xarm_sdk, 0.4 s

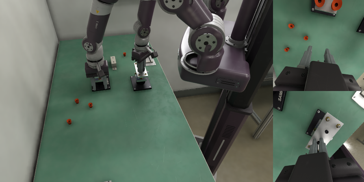R 333 17 931, 0 0 -100, -33 -94 0, 8. L 465 219 947, 0 0 -100, -86 -51 0, 40. Base. Camera 74 807 1554, 25 -69 -68, -94 -34 -1
right.set_servo_cartesian([332.8, 17.5, 930.9, 179.8, -0.2, -19.4])
right.set_gripper_position(74)
left.set_servo_cartesian([465.2, 219.2, 947.3, -179.8, -0.1, -59.6])
left.set_gripper_position(359)
base.move(0.0, 0.0, 0.0)

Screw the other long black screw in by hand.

right.set_servo_cartesian([332.4, 18.8, 931.1, 180.1, 0.1, -19.3])
right.set_gripper_position(209)
left.set_servo_cartesian([464.8, 219.4, 947.2, -179.8, -0.1, -59.6])
base.move(0.1, -0.1, 0.0)
